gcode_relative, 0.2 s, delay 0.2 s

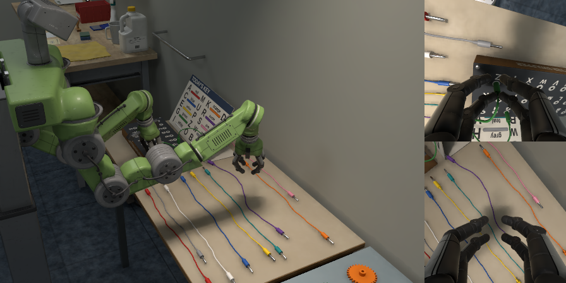R 644 -168 164, 18 25 -95, 81 -59 0, 21, tips 18 -18 147, 18 19 147, -18 18 147, -18 -18 147. L 426 205 88, 21 14 -97, -18 98 11, 13, tips 18 15 146, 18 -15 147, -18 -3 146, -18 14 148. Base. Camera -111 -1356 1051, 40 78 -49, 89 -45 1

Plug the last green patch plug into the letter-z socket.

T1 G91 G1 X-1.5 Y4.3 Z-1.7 A0.3 B-0.3 C0.5 S21.0
T2 G91 G1 X1.1 Y0.1 Z5.4 A-0.1 B0.2 C0.5 S19.5
T2 M100 (thumb) 0.0 3.9 0.0
T2 M100 (index) 0.0 -3.9 0.0
T2 M100 (middle) 0.0 -28.0 5.0
T2 M100 (ring) 0.0 16.1 3.0
